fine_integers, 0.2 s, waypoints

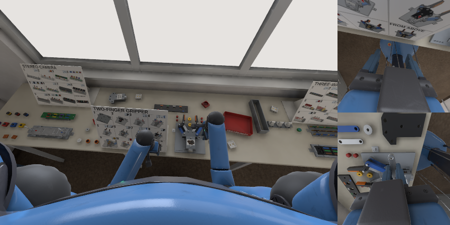R 408 -208 96, 1 0 -100, -99 -13 -1, 15. L 305 107 101, 0 0 -100, -5 -100 0, 72. Base. Camera 97 1 886, 51 1 -86, 2 -100 0
40780,-20805,9646,-23583,20673,-33,1515,30506,10737,10150,-31380,754,-38,7214,0,0,0

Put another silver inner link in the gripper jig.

39716,-21532,8520,-22127,22312,63,936,30543,10747,10136,-31379,753,-37,7214,12,-14,-2
